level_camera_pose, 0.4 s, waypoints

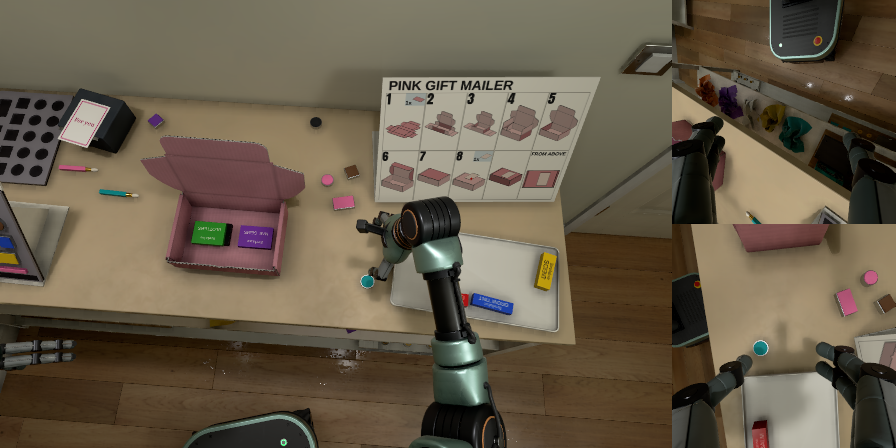R 83 889 271, -26 96 9, 17 -5 98, 69, tips 0 -44 146, 12 43 147, -12 43 146. L -561 915 64, 46 89 8, -87 47 -15, 126, tips 0 75 145, 12 -74 147, -12 -74 147. Base. Camera 1004, 0 94 34, 100 0 0
R521722318474596509517495598069t500500500i500500500m500500500 L360729266546589508413547485126t500500500i500500500m500500500 B500500500

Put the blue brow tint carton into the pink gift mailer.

R556725307473596504520501598070t500499500 L360729266546589508413546485126
